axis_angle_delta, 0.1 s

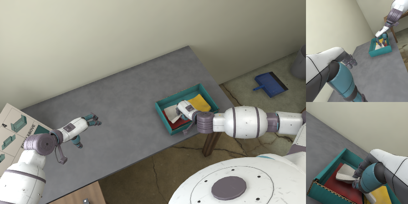R 615 -288 792, 25 -2 -97, 96 -9 26, 0, tips 22 48 154, 30 68 156, 6 66 154. L 681 190 973, 10 -24 -97, -37 89 -26, 111, tips 21 8 153, 30 -124 155, 6 -123 155. Base. Camera 112 144 2007, 46 -24 -85, -51 -86 -4

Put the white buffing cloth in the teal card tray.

right position: 0.0 0.0 0.0; rotation: 0.14 0.99 -0.09 0.1; gripper: 0.7; thumb: 0.0 -0.4 -0.1; index: -0.1 0.4 -0.2; middle: 0.0 0.6 0.0
left position: 0.0 0.0 0.0; rotation: -0.37 -0.11 0.92 0.1; gripper: 11.1; thumb: 0.0 0.0 0.0; index: 0.0 0.1 0.0; middle: 0.0 0.0 0.0
base: 0.0 0.0 0.0
